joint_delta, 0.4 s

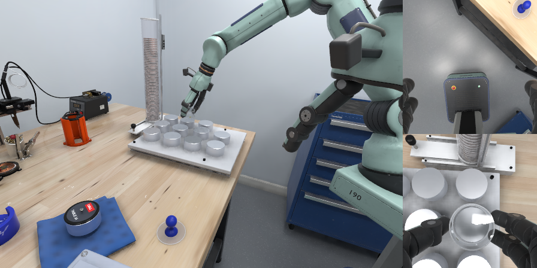R joints 34 20 -13 92 -24 39 85, 506 -725 993, 27 -26 -93, -69 -73 0, 54, tips 0 -38 177, 15 38 178, -15 38 178. L joints -42 35 -6 82 -39 90 105, 529 -60 1130, 0 0 -100, 0 -100 0, 152, tips 0 92 177, 15 -91 178, -15 -91 178. Torso joints 506. Camera 793 65 1273, -37 -83 -42, -92 38 7

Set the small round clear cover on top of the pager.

R465492491496475524527485t500511498i500491498m500491498 L500500500500500500501500
